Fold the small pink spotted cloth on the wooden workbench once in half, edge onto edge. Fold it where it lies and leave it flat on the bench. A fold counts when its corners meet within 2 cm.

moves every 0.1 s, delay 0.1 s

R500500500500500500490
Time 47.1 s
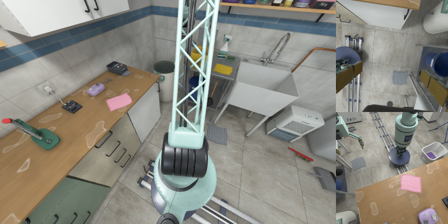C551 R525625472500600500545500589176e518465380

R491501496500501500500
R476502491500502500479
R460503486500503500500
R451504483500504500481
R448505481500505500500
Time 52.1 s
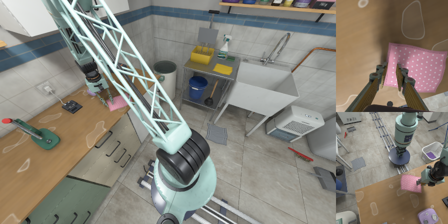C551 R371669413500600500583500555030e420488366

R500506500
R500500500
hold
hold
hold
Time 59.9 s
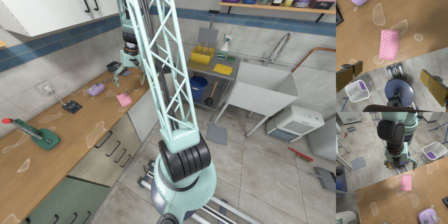C551 R422634428477596484580528553176e472463371

done
